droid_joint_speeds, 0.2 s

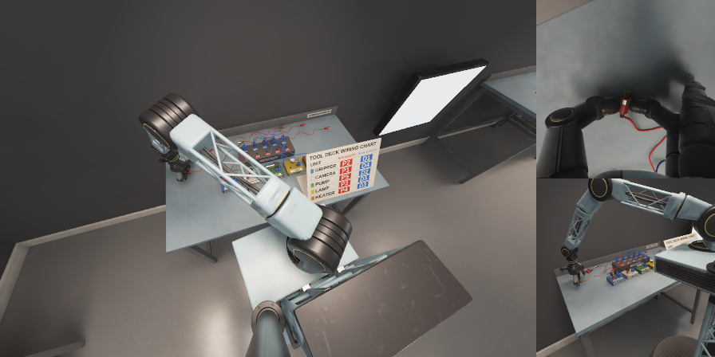R joints -34 65 -6 76 -1 35 62, 776 394 861, 11 -4 -99, 86 -50 12, 11, tips 0 -20 157, 30 104 173, 0 14 160, -30 113 166. Torso joints 654. Camera 4 176 1791, 49 -21 -85, -40 -92 0

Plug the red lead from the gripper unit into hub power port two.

[-0.02, 0.03, -0.02, -0.01, 0.00, -0.03, 0.02, 1.00, 0.000, 0.000, 0.000, 0.000, 0.000, 0.000, 0.000, 0.000, 0.000, 0.000, 0.000, 0.000, 0.000]
